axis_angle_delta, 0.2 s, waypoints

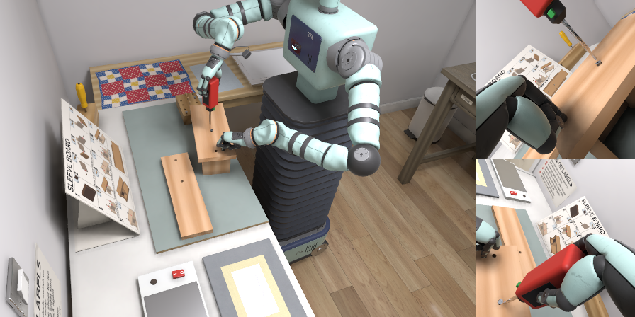R 425 23 1157, 0 1 -100, 91 42 1, 35, tips 9 15 104, 13 62 105, 3 63 105. L 421 131 988, 26 -28 -93, -78 50 -37, 0, tips 18 -37 68, 14 -40 104, 5 -36 62. Base. Camera 802 979 1867, -33 -63 -70, -91 42 5

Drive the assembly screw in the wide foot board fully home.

right position: -0.2 -0.2 0.0; rotation: 0.99 -0.15 0.01 1.5; gripper: 2.0; thumb: 0.9 4.9 -2.6; index: 0.4 -3.1 -1.2; middle: 0.1 -2.0 -0.7
left position: -0.1 0.0 -1.4; rotation: 0.51 0.86 0.08 1.1; thumb: 0.0 -0.1 0.0; index: 0.1 0.4 -0.1; middle: 0.0 0.0 0.0
base: 0.0 0.0 0.0
